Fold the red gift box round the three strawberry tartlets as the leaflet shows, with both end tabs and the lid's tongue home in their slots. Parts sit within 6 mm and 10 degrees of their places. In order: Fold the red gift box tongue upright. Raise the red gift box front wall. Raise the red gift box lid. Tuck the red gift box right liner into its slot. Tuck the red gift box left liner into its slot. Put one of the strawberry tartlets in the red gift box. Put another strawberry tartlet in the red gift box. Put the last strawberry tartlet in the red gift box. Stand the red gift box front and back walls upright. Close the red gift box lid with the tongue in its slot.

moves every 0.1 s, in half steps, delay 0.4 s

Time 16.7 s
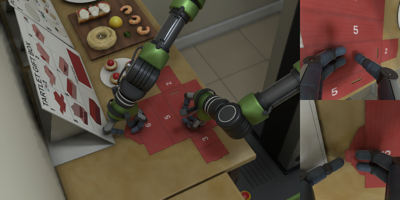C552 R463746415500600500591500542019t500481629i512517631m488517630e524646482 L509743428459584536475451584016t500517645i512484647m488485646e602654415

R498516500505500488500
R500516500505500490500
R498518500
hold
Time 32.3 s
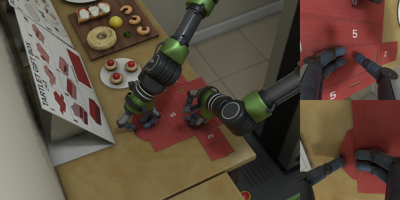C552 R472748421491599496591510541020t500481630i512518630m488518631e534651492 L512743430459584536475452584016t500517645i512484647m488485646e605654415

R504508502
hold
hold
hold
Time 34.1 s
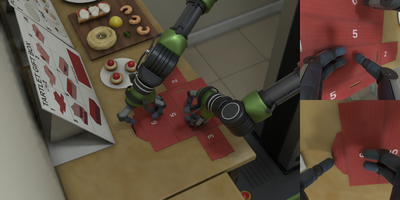C552 R477741426500600500591500541051t500463630i512530631m488531631e538653499 L512743430459584536475452584016t500517645i512484647m488485646e605654415

R651514549493500516500 L506518498509502478500m500461504
R648528534491500518500 L508518498509502478500
R639538524489500521500 L508516498509502480500
R601546512489500519500 L510516501507502484500
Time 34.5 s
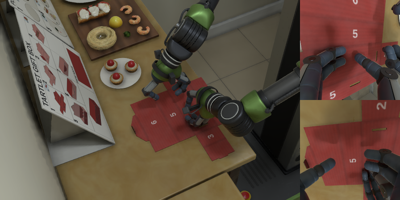C552 R497736442496600499591504541048t500466630i512532631m488532631e552653522 L511743430461584537474451583016t500517645i512484647m488485646e604654415

R556550503491498516500 L512516501
R520538499
R506522498498500504500 Lm500462504
hold
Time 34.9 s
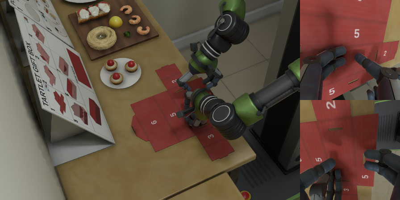C552 R521739449485599494590516540048t500466629i512532631m488532631e547651537 L511743430472586542469450581016t500517645i512484647m488485646e599654414

Lm500463505
hold
hold
R500518496498498506500
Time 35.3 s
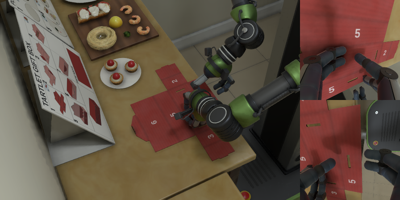C552 R527746450478597490588524540048t500466629i512532631m488532631e542651534 L511744430475586544467450580016t500517645i512484647m488484646e597654413

R496532492495498512500
R491532489495498512500
R487518487496500508500
R488500491498500506500
R490488493 Lm500463504
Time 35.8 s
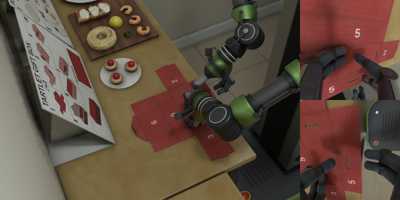C552 R527747450477597490588525540048t500466629i512532631m488532631e542651534 L511743430475586544467450580016t500517645i512484647m488484646e597654413

R492480496498500506500
R492476496
R490472495498500504500
R486468491
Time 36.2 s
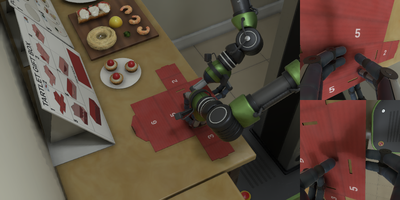C552 R525751448472595487587531539048t500466629i512532631m488532631e543652530 L511743430475586544467450580016t500517645i512484647m488485646e597654413

R481464489i500496499m500496499
R477462487m500496499
R471462486i500496499m500496499
R465468484 Lm500464504
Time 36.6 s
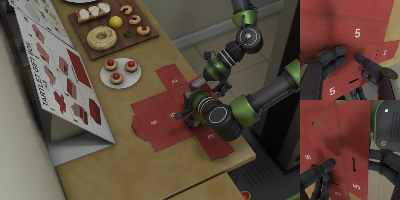C552 R524747447470594486586533539051t500466629i512535631m488535631e542652532 L511743430475586544467450580016t500517645i512484647m488484646e597654413

R459474482i500497499m500497499
R457482480m500497499
R455490477
R455498479
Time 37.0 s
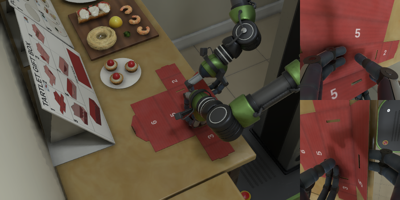C552 R520741445470594486586534539049t500466629i512533631m488533631e544651534 L511743430475586544467450580016t500517645i512484647m488484646e597654413

R467502484i500498500
hold
hold
Rm500498500
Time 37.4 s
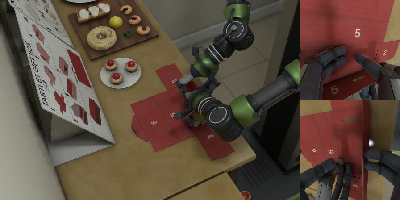C552 R513738442470594486586533539048t500466629i512532630m488532631e547651533 L511743430475586544467450580016t500517645i512484647m488484646e597654413

hold
hold
R471472512494526494500
R445446523489552485500
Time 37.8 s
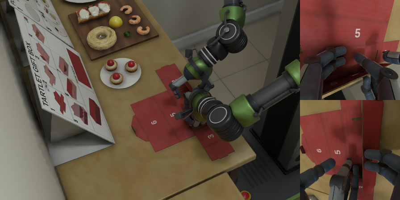C552 R509738441470594486586533539049t500466629i512532630m488532630e548652531 L511743430475586544467450580016t500517645i512484647m488484646e597654413

R429440524481584481500m500497500
R433454516475602479500i500500501m500499500 Lm500464505
R441468509473614480500i500502500m500501500
R446476505471618482500
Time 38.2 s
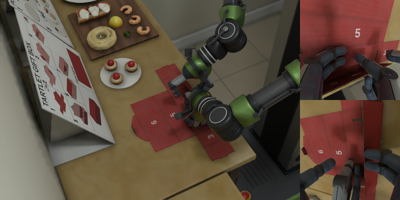C552 R507736441470595487589532533049t500466629i512532631m488533631e548652532 L511743430475586544467450580016t500517645i512484647m488484646e597654413

R450484503471620486500
R454490503469620488500 L512516503500500500500
R460496504466620492500 L516514505495500510500
R464502504464620494500 L518514505491500520500
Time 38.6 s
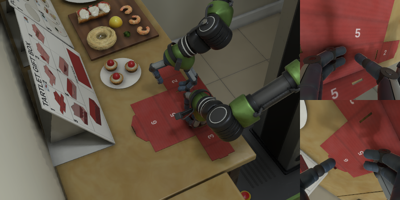C552 R496728444476596488595521475047t500466629i512531631m488531630e551653527 L511743430475586544467450580016t500517645i512484647m488485646e597654413

R468504506462618496500 L520514507488500527500
R468506506460616496500 L522514507486500529500
R468506506458616494500 L522514507486500529500m500463504
R468506504454614491500 L522514507486500529500
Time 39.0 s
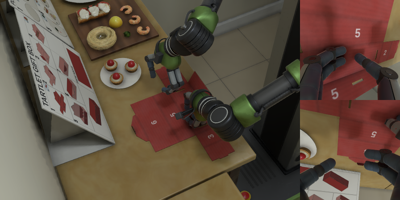C552 R488727445474596486557504418048t500466629i512532631m488532630e548654515 L511743430473586543468450581016t500517645i512484647m488485646e598654413

R470506504455614487500 L522514507486500529500
R474506507453614483500 L522516507486500529500
R480504507455612477500 L522516505486500529500
R483506509456612471500 L522516505486500529500
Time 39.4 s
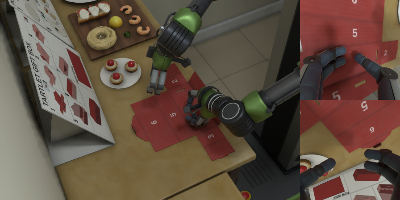C552 R482728445466593484492481402048t500466629i512532631m488532630e545654509 L512743430458583536477452585016t500517645i512484647m488485646e605654416

R487506509458610468500 L520516505486500529500
R489508509458610464500 L520516505488500527500
R492508508462610462500 L516518503491500520500
R492512506466612458500
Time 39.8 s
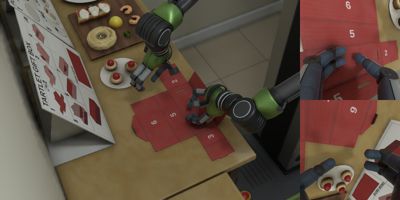C552 R478729446465592482433462436048t500466629i512532631m488532630e543654507 L513742431443577529485456588016t500517645i512484647m488484646e611653417

R488516495473610454500
R485522487479610449500
R481530479487608445500 L510516499
R479538475493608444500
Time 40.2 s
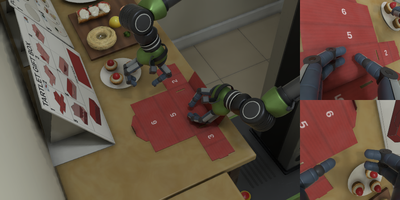C552 R476730448472594481404472499048t500466629i512532631m488532630e542654508 L514742431432569524492460591016t500517645i512484647m488484646e615652418

R476558469499600448500 Lm500465504
R474574466501586454500
R482568473502558470500
R491550483
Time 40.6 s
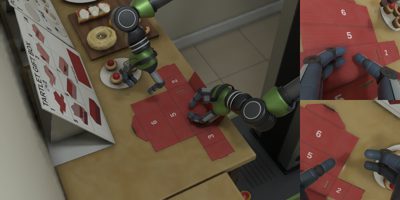C552 R474734446490598483420502560048t500466629i512532631m488532630e538654506 L515742431431568524493461592016t500517645i512484647m488484646e615652418

R498526494
R502512498
hold
hold
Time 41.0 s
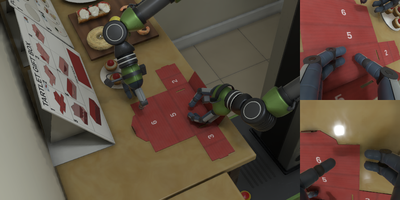C552 R470745441507599485458517589048t500466629i512532631m488532630e526651501 L515742431431568524493461592016t500517645i512484647m488484646e615652418

Lm500466504
hold
R504502496
R506504492
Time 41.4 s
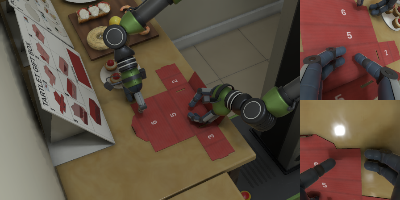C552 R470748441507599484459517590048t500466629i512532631m488532630e524651499 L515742431431568524493461592016t500517645i512484647m488484646e615652418

R509506488
R509504486
R509502484 Lm500466505
R509502484
R507502486i500500501m500500501
Ri500498501 Lm500467504
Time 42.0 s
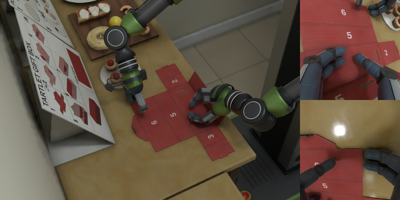C552 R471748440507599484459517590048t500466629i512532630m488532630e524650499 L515742431431568524493461592016t500517645i512484647m488484646e615652418

R506500494494500498500 Lm500467504
R504496496484500497500i500496500m500496500
R504490498474500495500i500495500
R504484500466498494500m500494500
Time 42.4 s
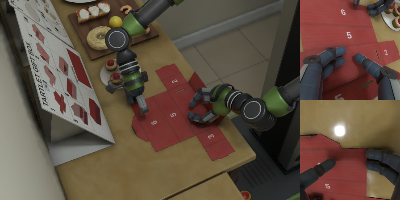C552 R471748438507599485459517590051t500466629i512535630m488535630e524650498 L515742431431568524493461592016t500517645i512484647m488483647e615652418

R506476502464498496500i500494499 Lm500468504
R508472502466498502500i500493499m500493499 L508518500
R512464503469498510500
R518456503475498521500i500493498m500493498
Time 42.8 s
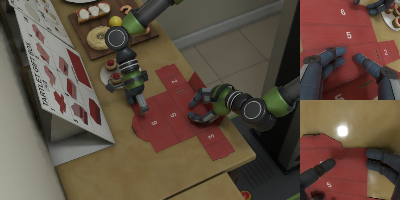C552 R472747437508597479459523588052t500466629i512535632m488535631e524651499 L515742431431569524492461592016t500517645i512484647m488483647e615652418

R526446505478500531500m500493498
R534440508480500539500m500493498
R541438512480500541500
R549438515480500543500m500497499 Lm500469504
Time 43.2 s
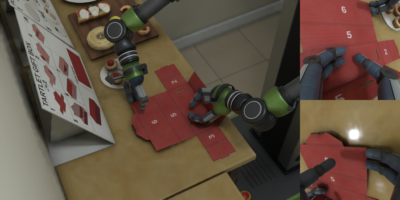C552 R472743438508592460458539582051t500466629i512534632m488534632e526652503 L515742431431569524492461592017t500517645i512484647m488483647e615652418

R555442519477500545500i500493498m500502500
R561450521477500547500m500504501
R565458526477500547500i500492498
R569466526477500547500 Lm500470504
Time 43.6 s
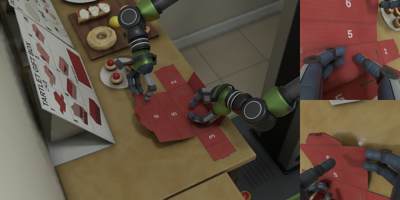C552 R475733439490586450450539577047t500466629i512533631m488529630e543654510 L515742431431569523492461592017t500517645i512484647m488483647e615652418

R573474528477500547500i500491498
R577482528477500547500
R573490528482500541500 Lm500471504
R563496524486498531500i500490498
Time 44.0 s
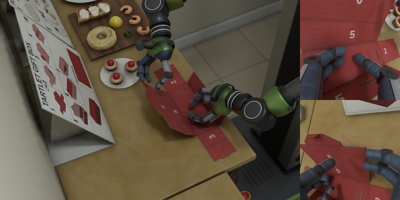C552 R484724443469574440440534572049t500466629i512534631m488531631e563652518 L515742431431569523492461592017t500517645i512484647m488482647e615652418

R553502517491498520500 Lm500472504
R545504515493498514500i500489497
R537504510495498510500 Lm500473505
Ri500488497
